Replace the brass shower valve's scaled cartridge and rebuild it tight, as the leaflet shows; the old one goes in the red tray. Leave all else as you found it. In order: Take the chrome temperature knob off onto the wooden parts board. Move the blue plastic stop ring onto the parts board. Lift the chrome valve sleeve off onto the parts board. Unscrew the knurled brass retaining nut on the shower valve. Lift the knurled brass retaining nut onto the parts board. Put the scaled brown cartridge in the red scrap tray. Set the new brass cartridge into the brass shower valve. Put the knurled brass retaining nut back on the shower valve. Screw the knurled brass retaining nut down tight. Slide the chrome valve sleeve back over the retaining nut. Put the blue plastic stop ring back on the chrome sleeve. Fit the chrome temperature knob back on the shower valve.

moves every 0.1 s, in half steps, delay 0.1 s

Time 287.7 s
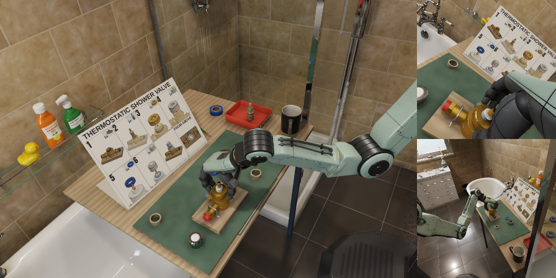C540 R490691415501600500417501555053t520520649i530592650m508592650r486548580e597663413

R500500500498430501500
R500502500498430499500
R500500500498430499500
R500500500498430499500
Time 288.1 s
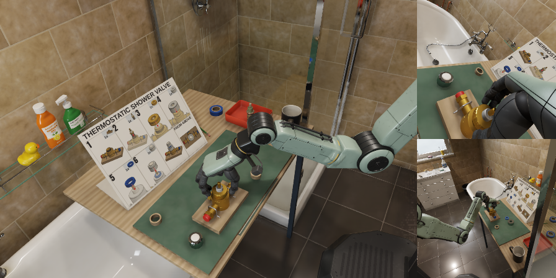C540 R490691414501600501400501503053t520520649i530592650m508592650r486548580e601665419

R499500502498430501500
R499500502496428499500
R500500500497428497500
R498498499498426499500
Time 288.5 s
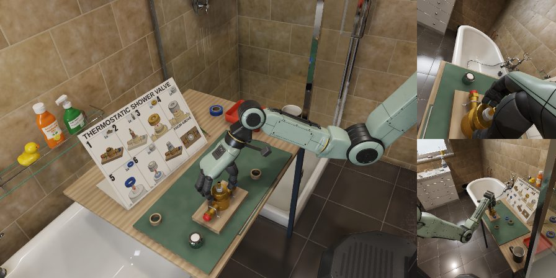C540 R490691414500600501413501451053t520520649i530592650m508592650r486548580e597663425

R498500499498422499500
R500500500499422498500
R500498500499424498500
R499498502499428498500
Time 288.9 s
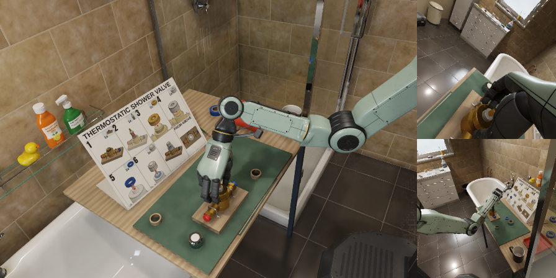C540 R491691414500600502455501411053t520520649i530592650m508592650r486548580e585654431

R500498500499430498500
R500498500499434498500
R500498500498440499500
R500498500500454500500
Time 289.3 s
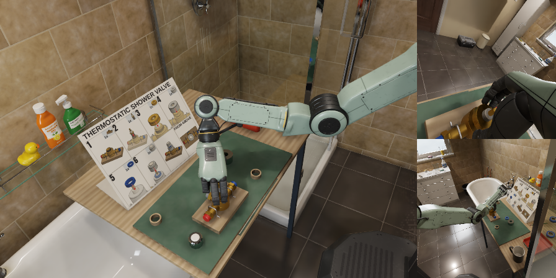C540 R491691414500600501506501400053t520520649i530592650m508592650r486548580e570640433

R500498500500470500500
R502498499500484500500
R502498499500494500500
hold
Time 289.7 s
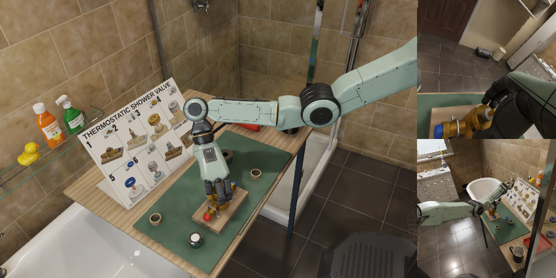C540 R491691414499600500527500404053t520520649i530592650m508592650r486548580e563630432

hold
Rt500501500m500499500
Rt500505500i500496500m500496500
Rm500495500
Rt500505500i500496500m500495500
Rt500499500i500496500m500495500
